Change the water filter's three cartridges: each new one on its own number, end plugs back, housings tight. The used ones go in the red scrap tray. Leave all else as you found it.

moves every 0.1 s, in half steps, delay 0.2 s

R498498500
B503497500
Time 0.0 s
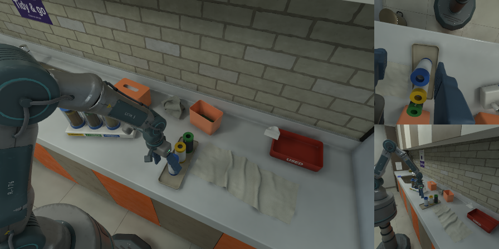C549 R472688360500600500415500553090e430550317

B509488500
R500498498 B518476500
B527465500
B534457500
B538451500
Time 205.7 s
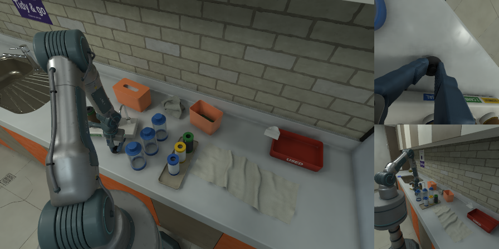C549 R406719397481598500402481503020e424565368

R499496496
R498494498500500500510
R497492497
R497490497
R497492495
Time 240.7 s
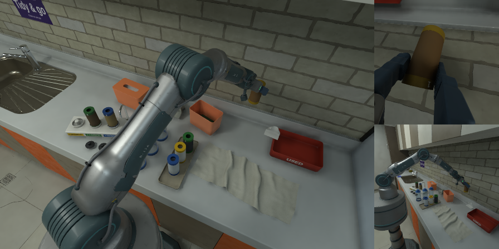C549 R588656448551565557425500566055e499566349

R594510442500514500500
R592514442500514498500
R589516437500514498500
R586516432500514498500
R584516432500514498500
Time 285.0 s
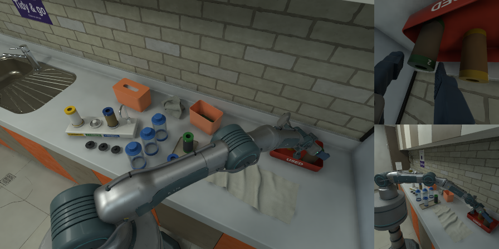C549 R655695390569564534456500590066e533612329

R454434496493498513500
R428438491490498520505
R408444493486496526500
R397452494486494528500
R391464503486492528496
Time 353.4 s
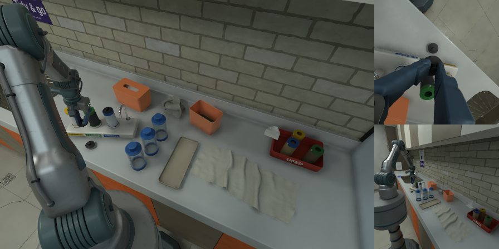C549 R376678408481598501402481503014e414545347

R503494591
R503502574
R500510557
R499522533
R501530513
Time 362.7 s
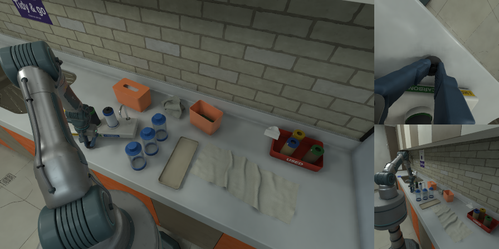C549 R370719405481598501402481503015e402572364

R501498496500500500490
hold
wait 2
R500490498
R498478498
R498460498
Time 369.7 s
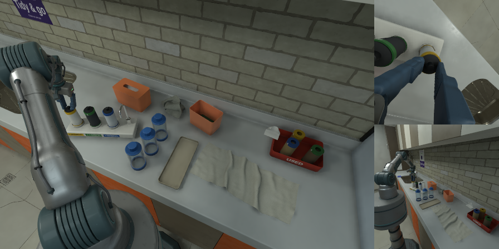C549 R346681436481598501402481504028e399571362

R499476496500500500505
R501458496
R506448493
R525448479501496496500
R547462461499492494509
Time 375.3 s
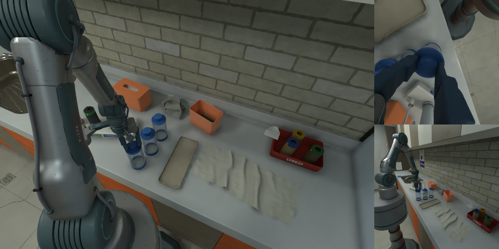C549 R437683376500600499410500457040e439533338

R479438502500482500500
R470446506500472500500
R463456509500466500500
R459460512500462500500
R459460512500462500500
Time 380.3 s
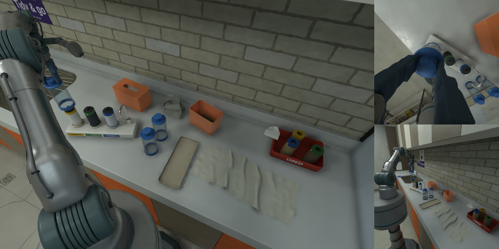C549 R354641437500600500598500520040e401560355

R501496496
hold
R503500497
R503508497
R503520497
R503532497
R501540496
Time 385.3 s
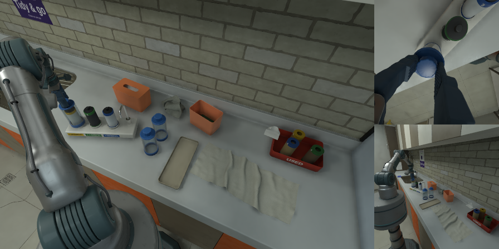C549 R351673431500600500534500406040e396567358

R492498498500562502500
R492498500500562500500
R492498500500562500500
R494498501502562500500
R493498503502562500500
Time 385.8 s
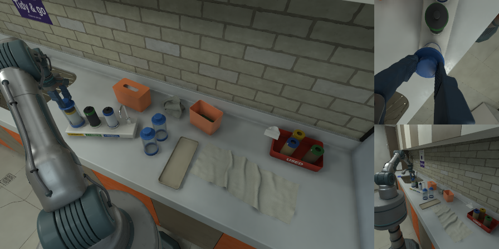C549 R348673431500600499481499402040e395569358

R493498503502562500500
R495500503502562500500
R495500503502560500500
R497500505502560500500
R497500505502562500500
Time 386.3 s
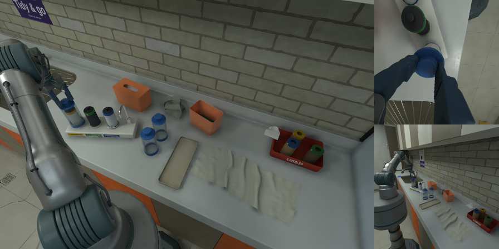C549 R346673432500600499434499425040e394571359

R499500506502562500500
R501500506502562500500
R501500506502562500500
R503500507500562500500
R503500507500562500500
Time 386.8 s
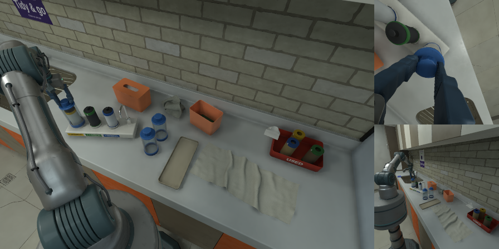C549 R344673435500600500405499469040e393573360

R505500507500562500500
R505500507500560498500
R505502505500560498500
R507502506500562498500
R507502506500562498500
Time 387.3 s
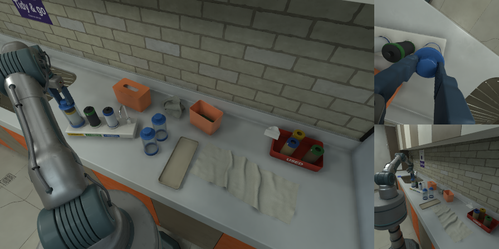C549 R344673437499600500402499521040e393576361

R509502506500562498500
R509502504500560498500
R509502504500560498500
R510502502500562498500
R510502502500562498500
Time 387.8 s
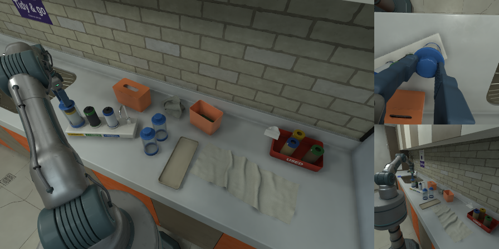C549 R346674439499600500423499564040e393578363

R510502500500562498500
R510502500500560498500
R513502499500560498500
R513502499500562498500
R513500497498562500500
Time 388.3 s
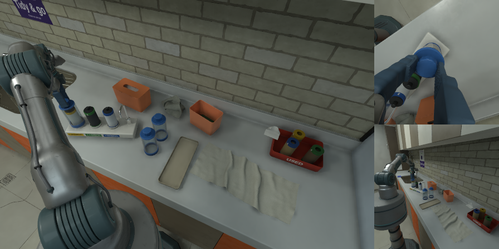C549 R348674441499600500471499596040e394577363

R511500496498562500500
R511500494498562500500
R511500494498562500500
R509498494498560500500
R509498494498556500500
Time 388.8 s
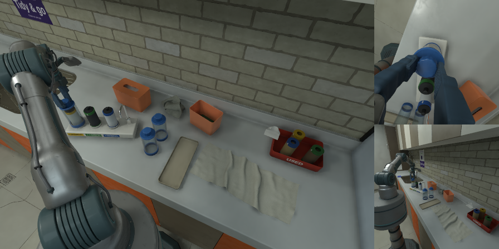C549 R351674441500600501524499597040e396576363

R508498493498550500500
R508498493498542500500
R505498495498534500500
R505498495500526500500
R503498497500518500500
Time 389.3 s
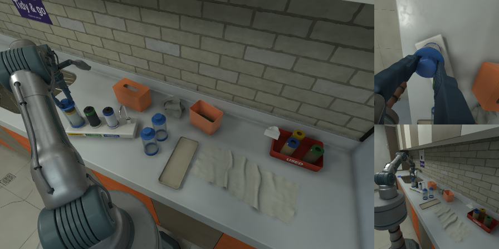C549 R353674440500600500564500577040e397574362

R503500497500510502500
hold
hold
R500500498500502500515
R500500498500502500506
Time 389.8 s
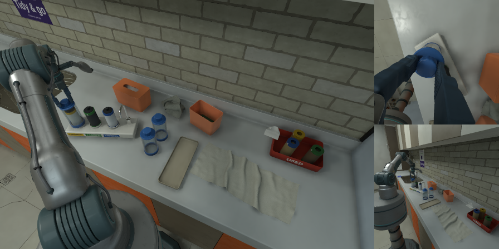C549 R353674439500600500574500568040e397573362

hold
hold
R503494495500500502509
R503496497
R502496498500500500500
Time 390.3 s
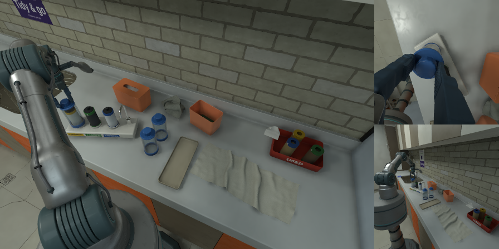C549 R353674440501600500574499567046e397573362

R502498500
R504498501
R508498500
R508496500500498500500
R504496501500490500500
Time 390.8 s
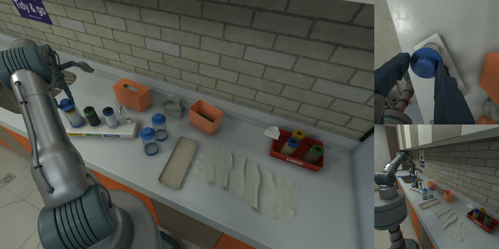C549 R354674440500600500574500567055e397574363

R498496500500482500500
R494498501500470500500
R491498502500458500500
R491498504500446500500
R487496505502436500500
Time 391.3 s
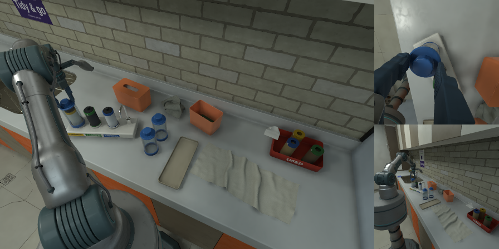C549 R354674441500600500566500575055e397575363

R485496503502426500500
R482498500500420500500
R482498498500416500500
R480496496500416502500
R483496492500416502500
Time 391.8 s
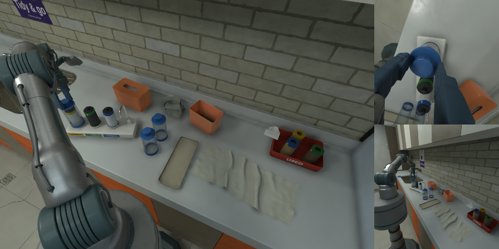C549 R350674443501600500514500599055e395579364

R484496490500416502500
R483498486502414500500
R483496482502414500500
R488496479500416502500
R492496480500416502500
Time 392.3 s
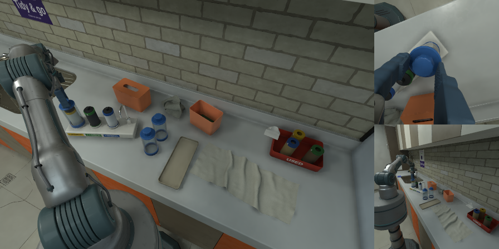C549 R346674442500600500443500582055e393581364

R494498480500416500500
R494496478500416500500
R497496477500416500500
R501496476500416500500
R505496477500414500500
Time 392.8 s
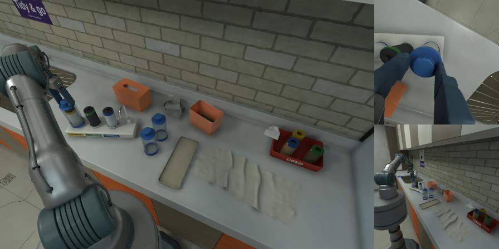C549 R343674438500600501402500521055e392577361

R507494477498414500500
R509496479498416500500
R510496480500416500500
R514498481500416500500
R518498481500416500500
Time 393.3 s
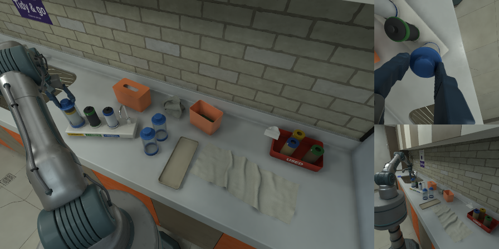C549 R344674433500600500414500449055e392572359

R519498486498416500500
R519498490498414500500
R518496494500414500500
R519496496500416500500
R521496496500416498500
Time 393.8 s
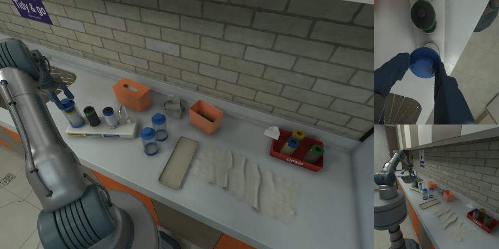C549 R348674429499600500472500404055e394568357

R523498499500416498500
R520496504500416498500
R519496506500416500500
R517498508500414500500
R516496510500414500500
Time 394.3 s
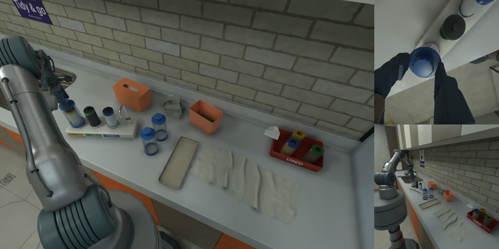C549 R352674430500600500545500410055e397566357

R512496513500416498500
R509496514502418498500
R507498514502422500500
R505496513502428500500
R504496511500440500500
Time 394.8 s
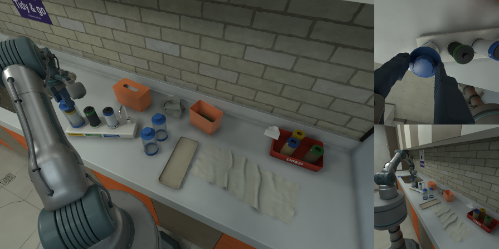C549 R356674433500600499593499465055e398567359

R500498508500452500500
R499498504500464500500
R498496502502474500503
R496496499502486500500
R495496497502496500495
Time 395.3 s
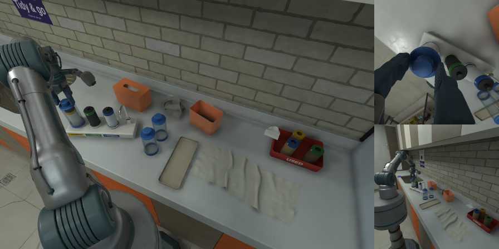C549 R356674437500600499599500514055e399570361

R493498494
R493496496500500500487
R495496495
R499496496500500500492
hold
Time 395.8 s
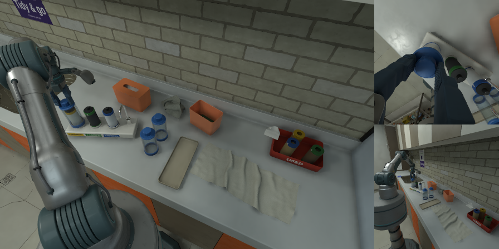C549 R355674437500600500598500520046e398570361

R499498496500500500490
R499498496500500500490
R501498496500500500490
hold
hold
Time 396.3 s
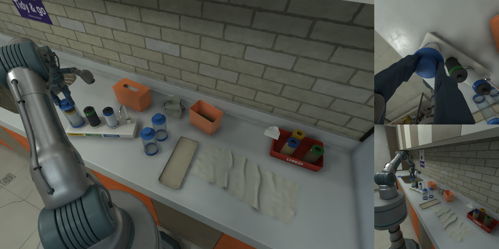C549 R354674437500600500598500520040e397571361

R501498494500506500500
R501498494500514500500
R502498492500522500500
R500498492500528500500
R500498490500536500500
R500498490500542500500
R500498490500550500500
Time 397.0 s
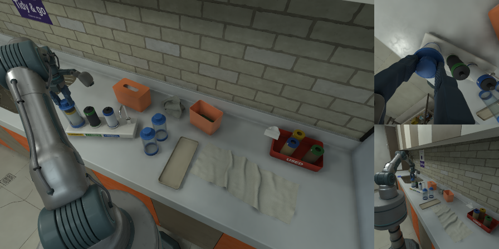C549 R354674436500600500600500507040e398570361

R499498487500556500500
R499498487500560500500
R497498487500560500500
R496498489500560500500
R496498491500560500500
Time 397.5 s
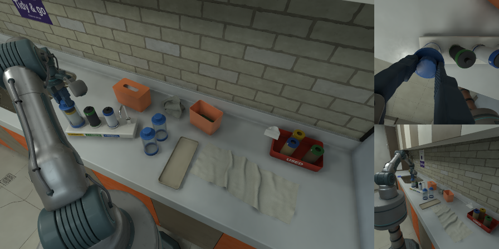C549 R354674434500600500593500463040e397568360

R494498491500560500500
R493498492500560500500
R493498492500560500500
R493498492500560502500
R493498494500560502500
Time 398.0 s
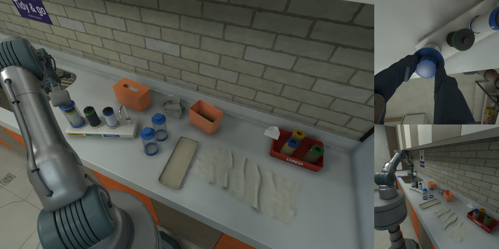C549 R352674432500600500561500421040e397568358

R493498494500560500500
R493498496500562500500
R492498498500562500500
R492498498500560500500
R492496500500560502500
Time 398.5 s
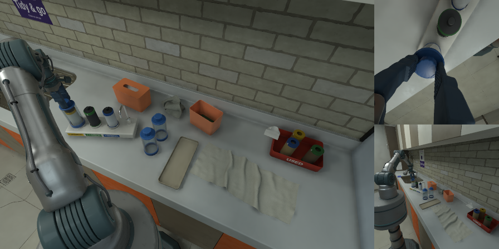C549 R350674431500600500518500402040e395568358

R492496500502560502500
R491496502502560500500
R493498503502560500500
R493498503502560500500
R495498505502560500500
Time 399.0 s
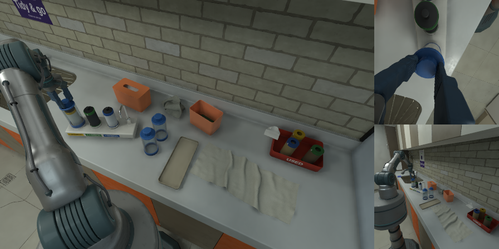C549 R347674431500600499461500408040e394570358

R495498505502560500500
R496498507502560500500
R498498508502560500500
R498498508502560500500
R500498508502560500500
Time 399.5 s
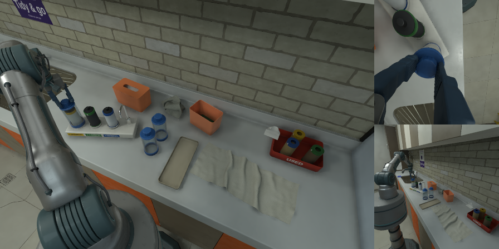C549 R345674433500600499423500437040e393572359

R500498508502560500500
R502498509502560500500
R502498509502560500500
R503498507502560500500
R505498507502560498500
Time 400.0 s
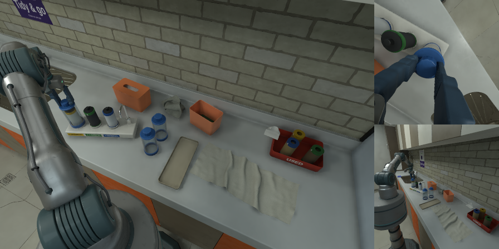C549 R344674436500600500401500490040e393575361

R505498507500560498500
R507498506500560498500
R507498506500560498500
R509498504500560498500
R509498504500560498500
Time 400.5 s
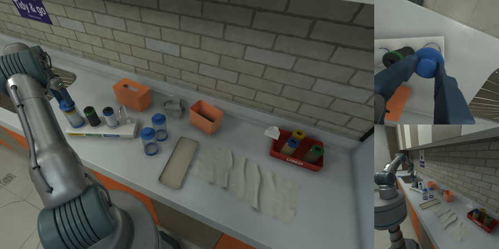C549 R345675438499600500409500542040e393577362

R511498504500560498500
R512498503500560498500
R512498503500560498500
R512498501500560498500
R513498499500560498500
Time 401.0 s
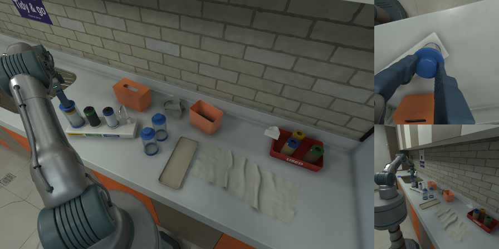C549 R346675440499600500443500582040e394578363

R513498499500560498500
R513498499500560498500
R513498497500560498500
R513498497500560498500
R511498494500560500500
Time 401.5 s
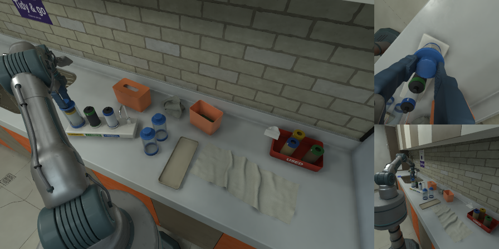C549 R349675441500600500493500600040e395577363

R511498494500560500500
R512498492498558500500
R510498492498554500500
R508498491498548500500
R508498491498540500500
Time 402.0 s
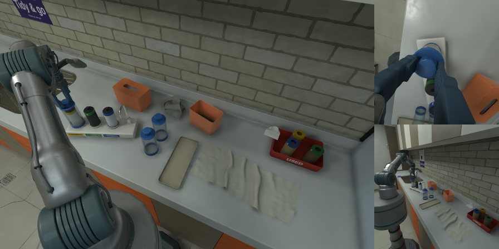C549 R352675440500600501544500590040e396575363

R506498493498532500500
R506496493498524500500
R503496495498516500500
R501496494500510500500
hold
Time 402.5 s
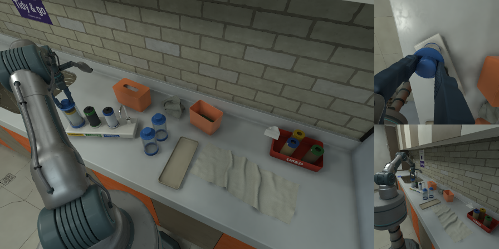C549 R353675439500600500571500570040e397574362

R501496496
hold
hold
R501496496500498500514
R501496496500498500506
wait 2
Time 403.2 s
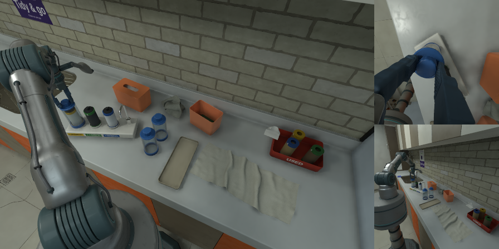C549 R353675439500600500574500567040e397573362

R501496496500500500503
hold
R502498498
R506496501
R508496502
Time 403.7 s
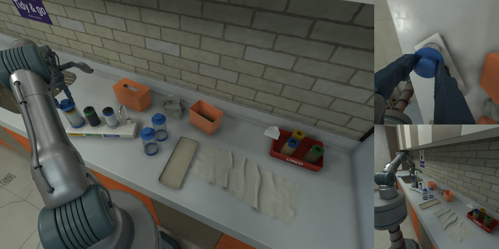C549 R353675439501600500574500567053e397573362

R508496502
R504498501500496500500
R500498500500488500500
R498498502500476500500
R495498503500464500500
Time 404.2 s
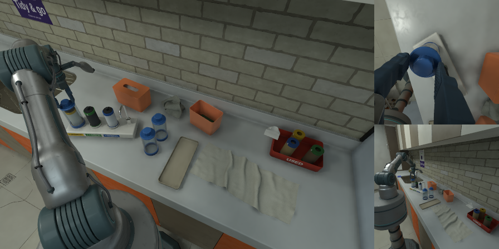C549 R354675440500600500574500567056e397574363

R491498504500452500500
R487498503500442500500
R485496503502432500500
R484496501500422500500
R482496498500416502500
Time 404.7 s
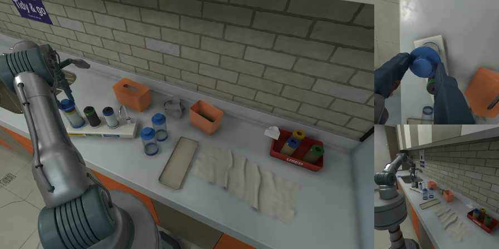C549 R352675442501600500546500589056e396577364

R482498498500416502500
R483498494502416502500
R484498490502416500500
R484496486500414500500
R484496486500414500500
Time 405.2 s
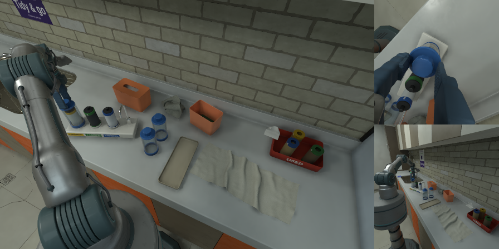C549 R348675443500600500477500597056e394581364

R485496485500416502500
R488496481500416502500
R490496479500416500500
R492496478500416500500
R495496476500416500500
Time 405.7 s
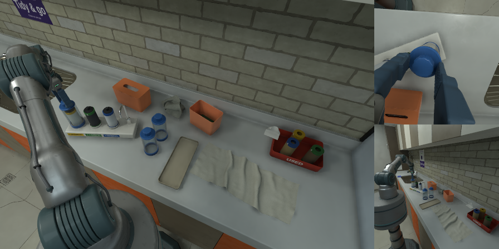C549 R344675440500600500417500555056e392580363

R499494477500414502500
R501496476500414500500
R505498477500416500500
R507498477500416500500
R512498480498416500500
